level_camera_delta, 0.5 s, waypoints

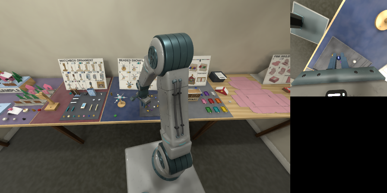R -14 624 457, 0 100 1, -66 -1 75, 13. Base. Camera 712, 0 75 66, 100 0 0

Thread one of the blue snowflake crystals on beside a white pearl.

R351488482500478501497 B500500500
